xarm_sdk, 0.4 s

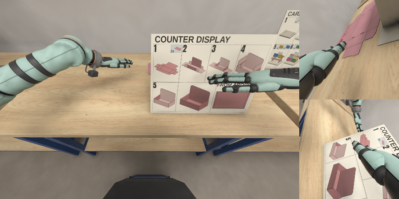R 379 -239 1035, 6 7 -100, 62 78 9, 24, tips 46 87 63, 22 120 81, 3 129 85. L 604 149 942, 12 -13 -98, -71 68 -18, 25, tips 46 -87 63, 22 -121 81, 3 -129 85. Base. Head 0 37. Camera 210 0 1252, 62 0 -79, 0 -100 0
right.set_servo_cartesian([379.1, -238.8, 1035.4, 174.8, 0.2, 141.6])
right.set_gripper_position(258)
right.move_thumb(46.4, 87.2, 62.6)
right.move_index(22.3, 120.1, 81.2)
right.move_middle(3.5, 128.5, 85.3)
left.set_servo_cartesian([604.5, 148.5, 942.5, -169.8, -0.3, -133.9])
left.set_gripper_position(260)
left.move_thumb(46.3, -87.4, 62.7)
left.move_index(22.4, -120.6, 81.2)
left.move_middle(3.2, -128.7, 85.2)
base.move(0.0, 0.0, 0.0)
head.move(0.1, 37.2)

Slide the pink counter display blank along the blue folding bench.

right.set_servo_cartesian([379.0, -238.7, 1035.3, 174.7, 0.2, 141.6])
right.set_gripper_position(254)
right.move_thumb(46.7, 87.4, 62.8)
right.move_index(22.4, 120.2, 81.1)
left.set_servo_cartesian([673.8, 100.1, 900.9, -167.4, 0.1, -131.9])
left.move_thumb(45.7, -87.8, 62.8)
base.move(0.0, 0.2, 0.0)
